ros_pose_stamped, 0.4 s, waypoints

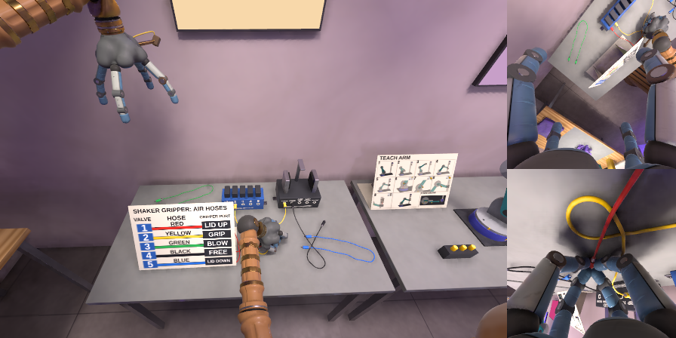R 622 -138 21, 27 -51 -82, 92 -11 37, 7, tips 0 -16 175, 15 4 175, 0 11 172, -9 -2 172. L 765 337 656, 0 0 -100, 0 -100 0, 195, tips 0 110 179, 110 0 179, 0 -110 179, -110 0 179. Base. Camera 119 1 964, 72 -3 -70, -4 -100 0
right_pose: {position: {x: 0.6217, y: -0.1385, z: 0.0210}, orientation: {x: 0.742, y: 0.599, z: -0.059, w: 0.295}}
right_gripper: {position: 0.0072}
right_thumb: {thumb_x: 0.0000, thumb_y: -0.0161, thumb_z: 0.1754}
right_index: {index_x: 0.0147, index_y: 0.0045, index_z: 0.1746}
right_middle: {middle_x: 0.0004, middle_y: 0.0107, middle_z: 0.1724}
right_ring: {ring_x: -0.0093, ring_y: -0.0015, ring_z: 0.1719}
left_pose: {position: {x: 0.7650, y: 0.3367, z: 0.6564}, orientation: {x: 1.000, y: 0.000, z: -0.001, w: 0.000}}
left_gripper: {position: 0.1954}
left_thumb: {thumb_x: 0.0000, thumb_y: 0.1098, thumb_z: 0.1788}
left_index: {index_x: 0.1098, index_y: 0.0000, index_z: 0.1788}
left_middle: {middle_x: 0.0000, middle_y: -0.1098, middle_z: 0.1788}
left_ring: {ring_x: -0.1098, ring_y: 0.0000, ring_z: 0.1788}
base: {forward: 0.0000, left: 0.0000, turn_left: 0.000}

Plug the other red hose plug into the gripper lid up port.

right_pose: {position: {x: 0.6220, y: -0.1396, z: 0.0169}, orientation: {x: 0.741, y: 0.600, z: -0.058, w: 0.295}}
right_gripper: {position: 0.0104}
right_thumb: {thumb_x: 0.0000, thumb_y: -0.0163, thumb_z: 0.1761}
right_index: {index_x: 0.0143, index_y: -0.0004, index_z: 0.1748}
right_middle: {middle_x: 0.0002, middle_y: 0.0146, middle_z: 0.1751}
right_ring: {ring_x: -0.0142, ring_y: -0.0002, ring_z: 0.1749}
left_pose: {position: {x: 0.7648, y: 0.3368, z: 0.6567}, orientation: {x: 1.000, y: 0.000, z: -0.001, w: 0.000}}
base: {forward: 0.0003, left: -0.0001, turn_left: 0.000}
